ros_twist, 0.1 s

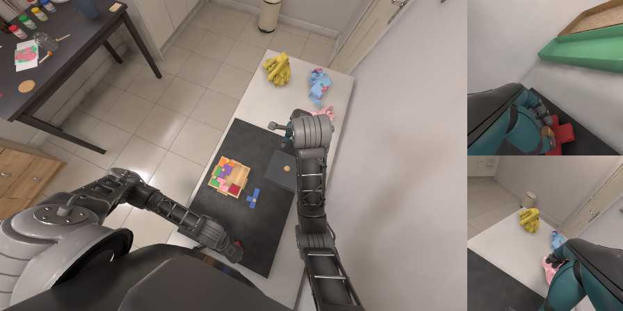R 527 -55 310, 0 0 -100, 100 0 0, 96, tips 15 -12 123, 21 106 124, 4 106 125, -13 107 122. L 38 -46 41, -2 -5 -100, 34 94 -6, 17, tips 15 -32 125, 24 -64 125, 6 -64 125, -10 -40 66. Camera 207 21 823, 28 13 -95, 41 -91 0

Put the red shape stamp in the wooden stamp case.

right_twist: {linear: {x: 0.000, y: 0.000, z: 0.000}, angular: {x: 0.00, y: 0.00, z: 0.00}}
right_gripper: {position: 0.096}
right_thumb: {thumb_x: 0.000, thumb_y: 0.000, thumb_z: 0.000}
right_index: {index_x: 0.000, index_y: 0.000, index_z: 0.000}
right_middle: {middle_x: 0.000, middle_y: 0.000, middle_z: 0.000}
right_ring: {ring_x: 0.000, ring_y: 0.000, ring_z: 0.000}
left_twist: {linear: {x: 0.000, y: 0.000, z: 0.000}, angular: {x: 0.00, y: 0.00, z: 0.00}}
left_gripper: {position: 0.008}
left_thumb: {thumb_x: 0.000, thumb_y: -0.014, thumb_z: 0.000}
left_index: {index_x: 0.000, index_y: 0.013, index_z: 0.001}
left_middle: {middle_x: 0.000, middle_y: 0.013, middle_z: 0.001}
left_ring: {ring_x: 0.000, ring_y: 0.000, ring_z: 0.000}
